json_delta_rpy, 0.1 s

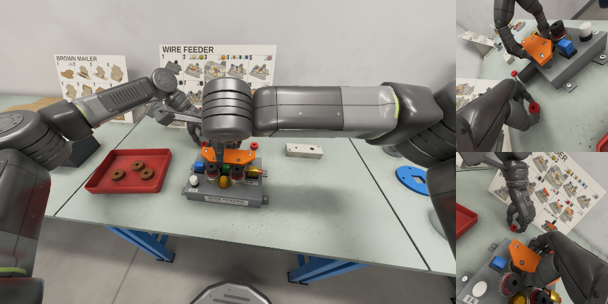R 460 79 84, -1 7 -100, 100 5 0, 47, tips 15 16 124, 21 78 125, 4 77 125, -13 77 122, -27 74 109. L 565 165 18, 0 0 -100, 13 99 0, 10, tips 15 -30 124, 15 -66 125, 7 -45 63, -10 -42 56, -22 -42 51. Base. Head 8 35. Camera 171 14 395, 69 11 -72, 14 -99 -2

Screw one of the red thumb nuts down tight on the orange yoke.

{"right": {"grip": 0.33, "thumb": {"thumb_x": 0.2, "thumb_y": -10.0, "thumb_z": 3.0}, "index": {"index_x": 0.3, "index_y": 5.9, "index_z": 1.7}, "middle": {"middle_x": -0.3, "middle_y": 3.8, "middle_z": 1.1}}, "left": {"grip": 0.00}}
